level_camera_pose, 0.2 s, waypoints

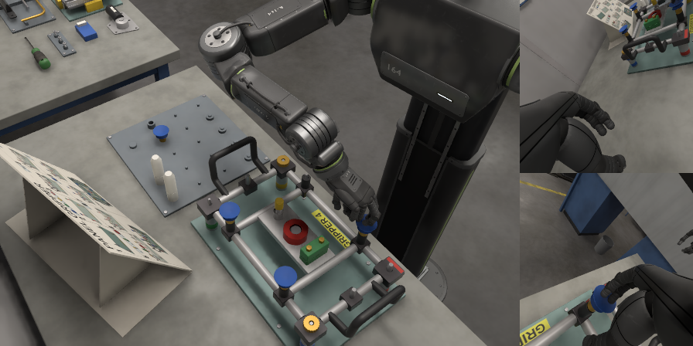R 190 778 571, 2 100 -2, 86 -3 -52, 49, tips 13 8 104, 20 70 106, 6 70 105, -8 34 55, -18 32 50. L 459 709 185, 0 100 0, 100 0 -9, 32, tips 12 -17 104, 20 -61 106, 5 -62 105, -8 -34 55, -18 -33 50. Base. Camera 943, 1 76 65, 100 -1 0
R547695393502600498586497448049t500500500i500500500m500500500r500500500l500500500 L615677296500600500600500491032t500500500i500500500m500500500r500500500l500500500 B500500500

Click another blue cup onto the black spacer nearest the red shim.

R549692392500600500586500448050t500501500i501500500m499502501r500500499
